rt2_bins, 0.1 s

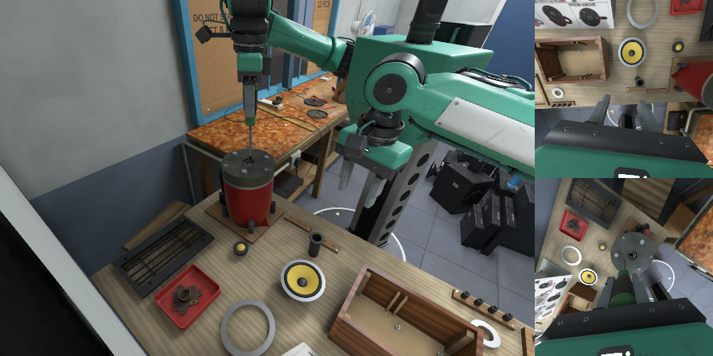R 616 21 388, 1 0 -100, -40 -92 0, 29. L 506 284 297, 0 0 -100, 20 -98 0, 50. Base. Camera 837 516 602, -39 -69 -61, -88 46 4

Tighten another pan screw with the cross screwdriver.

0 121 133 128 128 129 162 255 128 128 128 128 128 128 139 128 128 128
